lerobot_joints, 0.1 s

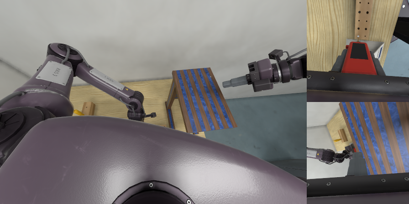R joints 124 79 -116 115 -61 43 -41, 424 -211 568, 0 71 -71, 0 -71 -71, 0. L joints 75 36 -126 122 -56 -33 -80, 249 136 231, 0 0 -100, -94 -35 0, 42. Torso joints 942. Base. Camera 115 14 911, 42 11 -90, 25 -97 0
{"right_j1.pos": 123.5, "right_j2.pos": 79.3, "right_j3.pos": -115.7, "right_j4.pos": 114.9, "right_j5.pos": -61.5, "right_j6.pos": 43.2, "right_j7.pos": -41.1, "right_grip.pos": 0, "left_j1.pos": 75.5, "left_j2.pos": 36.3, "left_j3.pos": -125.7, "left_j4.pos": 122.5, "left_j5.pos": -56.1, "left_j6.pos": -32.9, "left_j7.pos": -79.9, "left_grip.pos": 38, "t1.pos": 942.0, "forward.pos": 0.0, "left.pos": 0.0, "turn_left.pos": 0.0}

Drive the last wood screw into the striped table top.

{"right_j1.pos": 123.5, "right_j2.pos": 79.3, "right_j3.pos": -115.7, "right_j4.pos": 114.9, "right_j5.pos": -61.5, "right_j6.pos": 43.2, "right_j7.pos": -41.1, "right_grip.pos": 0, "left_j1.pos": 75.3, "left_j2.pos": 36.3, "left_j3.pos": -125.8, "left_j4.pos": 122.3, "left_j5.pos": -55.8, "left_j6.pos": -33.1, "left_j7.pos": -80.1, "left_grip.pos": 29, "t1.pos": 942.0, "forward.pos": 0.0, "left.pos": 0.1, "turn_left.pos": 0.0}
